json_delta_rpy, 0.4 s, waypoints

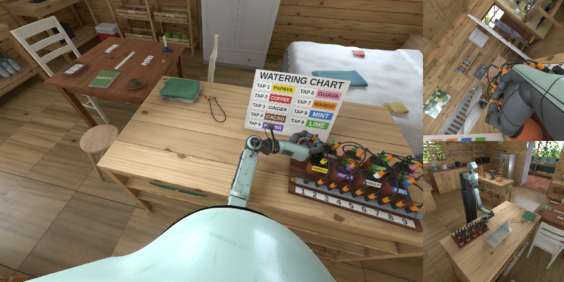R 644 -297 964, 72 -69 5, -69 -73 0, 0, tips 22 42 129, 24 69 131, 8 54 76, -14 52 67. Base. Camera 102 18 1522, 59 15 -79, 25 -97 0

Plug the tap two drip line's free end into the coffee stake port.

{"arm": {"position": {"x": 0.1, "y": 0.1, "z": -3.0}, "rotation": {"roll": 0.4, "pitch": 0.0, "yaw": 0.0}, "thumb": {"thumb_x": 0.1, "thumb_y": 6.2, "thumb_z": -3.1}, "index": {"index_x": 1.0, "index_y": -6.4, "index_z": -3.2}, "middle": {"middle_x": 0.0, "middle_y": -0.1, "middle_z": 0.3}, "ring": {"ring_x": 0.0, "ring_y": 0.0, "ring_z": -0.1}}}
